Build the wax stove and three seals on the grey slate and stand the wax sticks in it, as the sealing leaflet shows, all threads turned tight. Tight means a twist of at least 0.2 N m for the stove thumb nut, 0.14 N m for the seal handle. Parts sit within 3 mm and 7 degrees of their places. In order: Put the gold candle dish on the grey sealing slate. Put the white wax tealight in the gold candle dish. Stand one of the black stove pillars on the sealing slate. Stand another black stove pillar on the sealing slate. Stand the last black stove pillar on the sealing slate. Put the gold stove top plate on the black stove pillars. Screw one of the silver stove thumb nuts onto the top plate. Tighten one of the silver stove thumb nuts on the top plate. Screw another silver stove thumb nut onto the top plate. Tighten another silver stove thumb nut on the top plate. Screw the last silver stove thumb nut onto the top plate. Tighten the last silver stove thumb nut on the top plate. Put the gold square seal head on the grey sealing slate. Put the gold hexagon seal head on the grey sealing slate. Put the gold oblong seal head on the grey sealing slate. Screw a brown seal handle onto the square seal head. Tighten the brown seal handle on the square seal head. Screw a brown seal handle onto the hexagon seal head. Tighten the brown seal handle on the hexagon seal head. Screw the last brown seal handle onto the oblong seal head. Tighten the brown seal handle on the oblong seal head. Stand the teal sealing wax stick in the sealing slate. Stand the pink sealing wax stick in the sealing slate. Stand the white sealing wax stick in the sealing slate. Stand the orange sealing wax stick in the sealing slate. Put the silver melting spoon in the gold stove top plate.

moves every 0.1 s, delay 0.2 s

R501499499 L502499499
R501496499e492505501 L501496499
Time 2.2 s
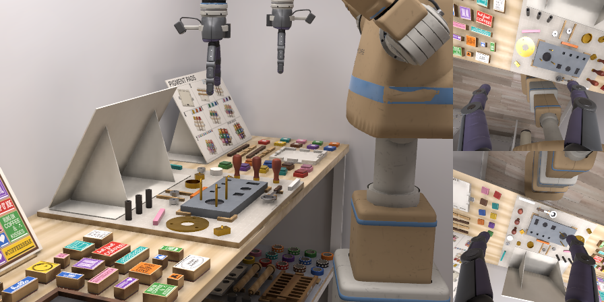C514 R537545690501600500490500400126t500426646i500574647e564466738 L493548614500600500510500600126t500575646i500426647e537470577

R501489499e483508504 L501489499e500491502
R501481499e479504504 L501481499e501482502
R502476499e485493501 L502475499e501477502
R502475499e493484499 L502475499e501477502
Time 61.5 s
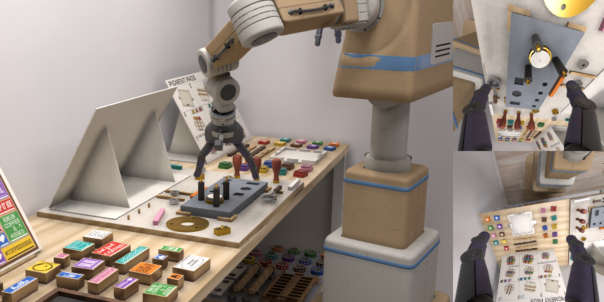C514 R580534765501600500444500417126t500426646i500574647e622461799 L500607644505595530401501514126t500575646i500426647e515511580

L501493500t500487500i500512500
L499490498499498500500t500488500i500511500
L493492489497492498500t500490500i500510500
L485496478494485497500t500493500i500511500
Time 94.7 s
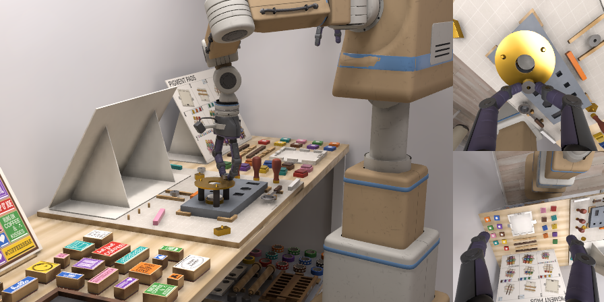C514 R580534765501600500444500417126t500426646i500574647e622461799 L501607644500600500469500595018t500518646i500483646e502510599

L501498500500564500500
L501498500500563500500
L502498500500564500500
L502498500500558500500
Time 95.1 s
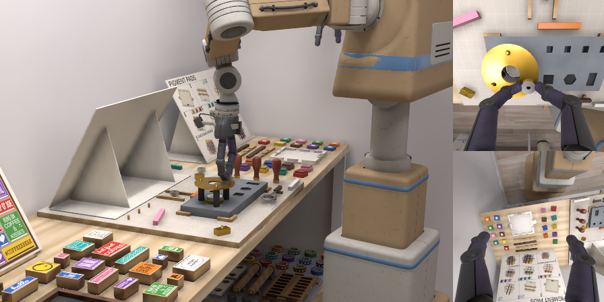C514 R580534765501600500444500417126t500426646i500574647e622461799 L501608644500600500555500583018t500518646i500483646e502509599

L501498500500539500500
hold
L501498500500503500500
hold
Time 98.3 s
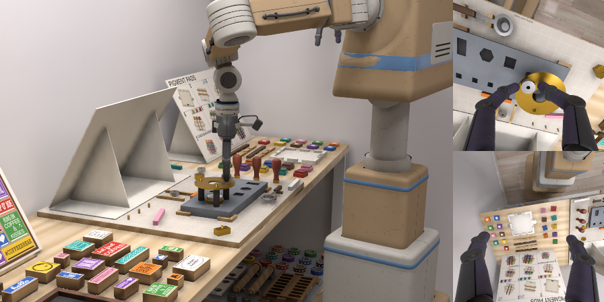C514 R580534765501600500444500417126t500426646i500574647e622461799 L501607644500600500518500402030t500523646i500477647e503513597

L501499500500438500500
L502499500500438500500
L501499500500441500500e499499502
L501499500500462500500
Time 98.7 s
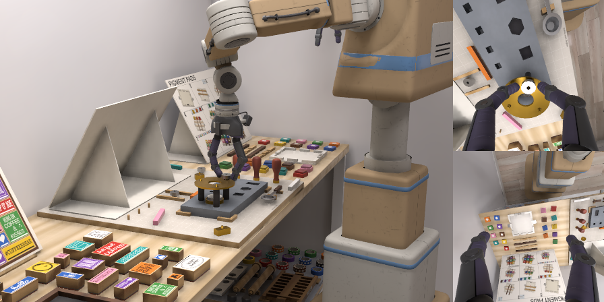C514 R580534765501600500444500417126t500426646i500574647e622461799 L501607644500600500588500452030t500523646i500477647e503514597

L501498500500484500500
hold
hold
Lt500495500i500505500
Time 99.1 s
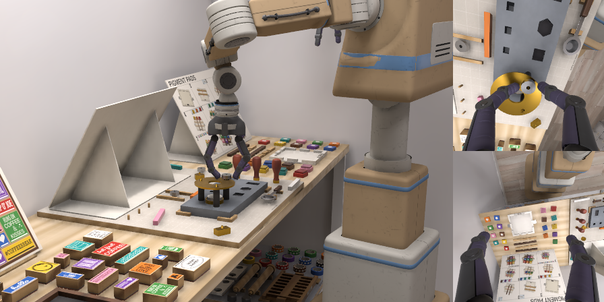C514 R580534765501600500444500417126t500426646i500574647e622461799 L501607644501600500599499485030t500523646i500477647e503513597

hold
Lt500495500i500505500
Lt500495500i500505500
Lt500497499i500505498
Lt500492497i500513495
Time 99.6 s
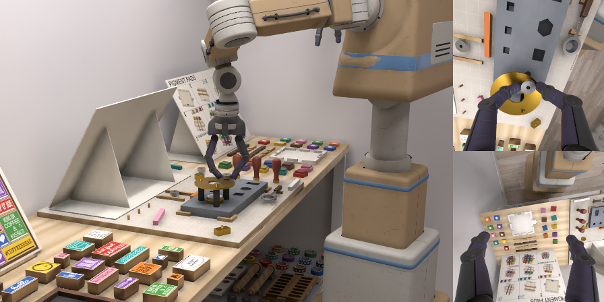C514 R580534765501600500444500417126t500426646i500574647e622461799 L501607644500600500599500485021t500519646i500481647e503513597

Lt500487494i500520491
Lt500486494i500520491
L501498501500504501500i500521492
L501498501500525501500
L501498500500548500500i500520492
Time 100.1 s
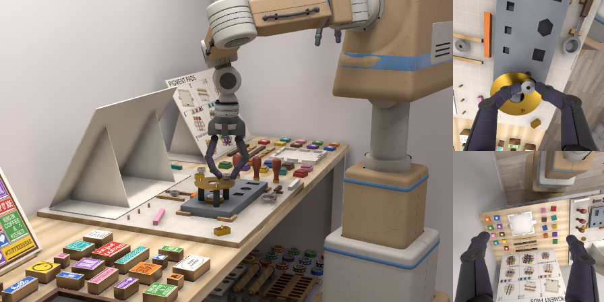C514 R580534765501600500444500417126t500426646i500574647e622461799 L501608644500600500599500483018t500518645i500483646e503513597

L501498500500560500500t500486495
L501498500500563500500
L502498501500564500500
L502498501500562500500e498497503
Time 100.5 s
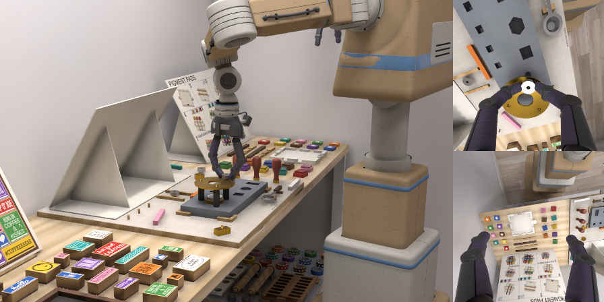C514 R580534765501600500444500417126t500426646i500574647e622461799 L501608644500600500559500419018t500518646i500483646e503513597

L501498500500563500500
L501498500500564500500
L502498500500564500500
L502498501500564500500e498497503
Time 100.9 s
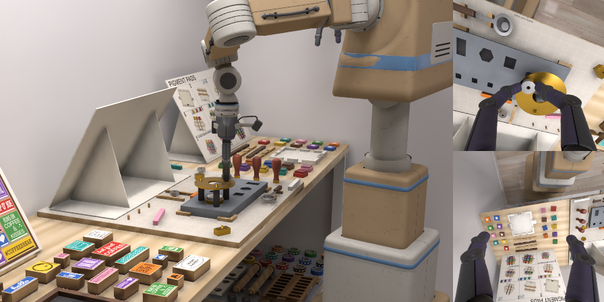C514 R580534765501600500444500417126t500426646i500574647e622461799 L501608644500600500464500407018t500518646i500483646e503512598

L502498501500564500500
L502498501500562501500
L502498500500562501500e498495503
L502498500500564500500
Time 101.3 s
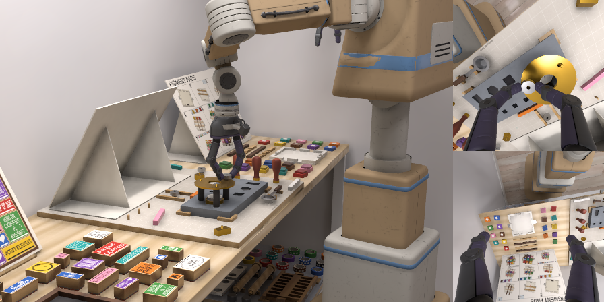C514 R580534765501600500444500417126t500426646i500574647e622461799 L501608644500600500409500459018t500518646i500483646e503512598

L502498500500563500500
L502499500500562500500
L502498500500564500500
L502498500500563500500
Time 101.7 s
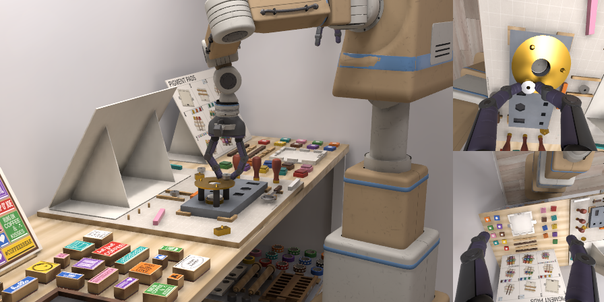C514 R580534765501600500444500417126t500426646i500574647e622461799 L501608644500600500417500556018t500518646i500483646e502510598

L501498500500563500500e498495503
L501498500500563500500
L501498500500562501500
L501498500500562501500
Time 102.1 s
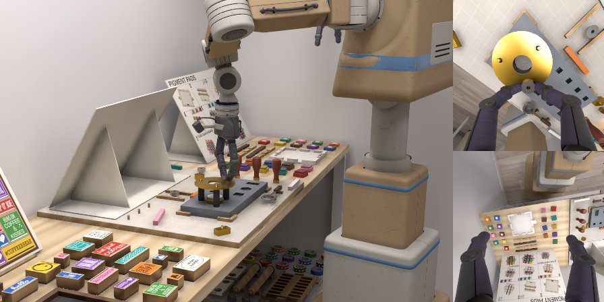C514 R580534765501600500444500417126t500426646i500574647e622461799 L501608644500600500481500598018t500518646i500483646e502509599

L501498500500564500500
L501498500500563500500
L501498500500562500500e498495504
L501498500500558500500
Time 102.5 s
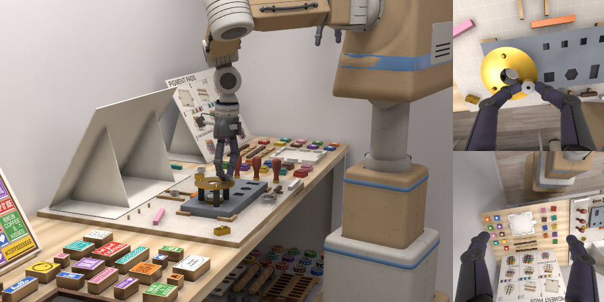C514 R580534765501600500444500417126t500426646i500574647e622461799 L501608644500600500573500569018t500518646i500483646e502509599

L501498500500538500500
hold
hold
hold
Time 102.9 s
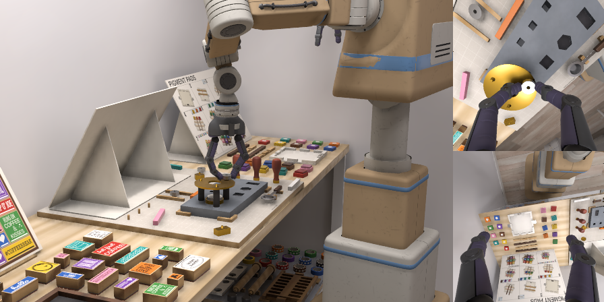C514 R580534765501600500444500417126t500426646i500574647e622461799 L501608644500600500595500530018t500518646i500483646e502508600

Lt500493497i500510496
L501498500500499500500t500499500i500501500
L502498500500496500500t500502500i500498500
L502498500500491500500t500504500i500496500
L501498500500472500500i500496500
L501498500500453500500t500503500
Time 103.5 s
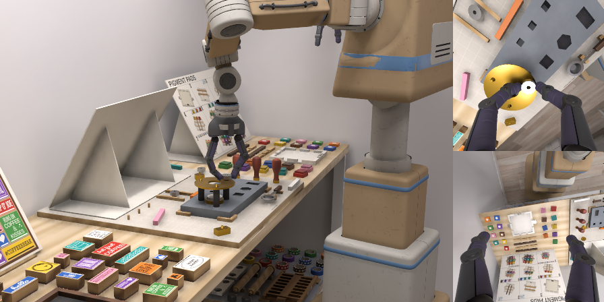C514 R580534765501600500444500417126t500426646i500574647e622461799 L501608644500600500593500536023t500520646i500480646e502508600

L502498500500442500500
L502498500500439501500t500501500e499499503
L502498500499440500500
L501498501500438500500
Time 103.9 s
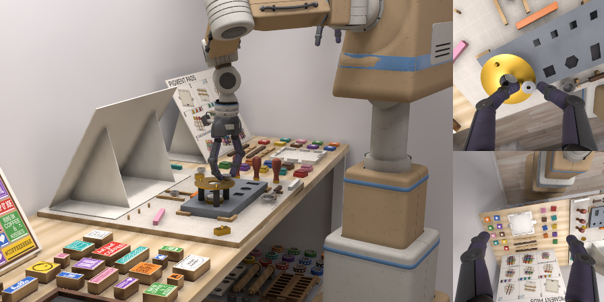C514 R580534765501600500444500417126t500426646i500574647e622461799 L501607644500600501553499585029t500523646i500478647e502509599

L501498501500439500500
L501499500500439500500
L501498500500440500500
L502499500499439500500
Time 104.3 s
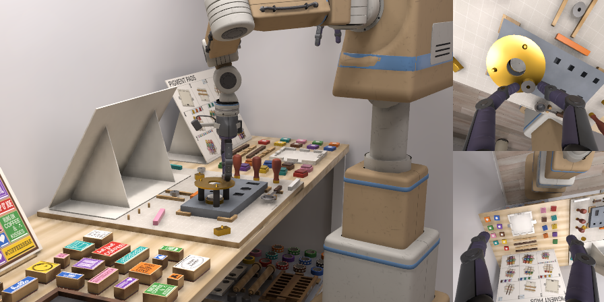C514 R580534765501600500444500417126t500426646i500574647e622461799 L501607645500600501470500596029t500523646i500478647e502510599

L502498500499440500500e499502502
L501499500500440500500
L501498500500440500500
L501498500500438500500e499499503
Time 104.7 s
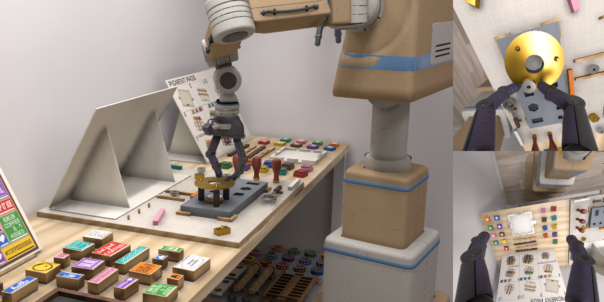C514 R580534765501600500444500417126t500426646i500574647e622461799 L501607644500600500404500530029t500523646i500478647e503511598

L502499500500439500500
L502499501500440500500
L502499500500439500500
L501499500500438500500
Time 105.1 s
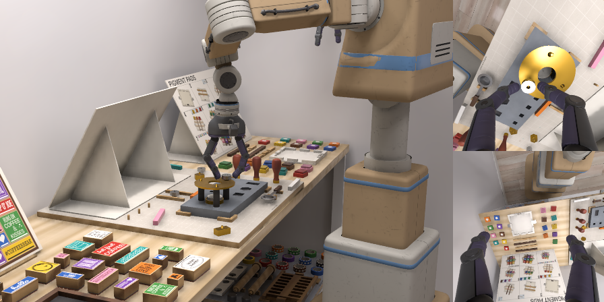C514 R580534765501600500444500417126t500426646i500574647e622461799 L501607644500600501415500447029t500523646i500478647e503511598

L501499500500440500500
L501499500500442500500
L501499500500463500500
L501499500500485500500
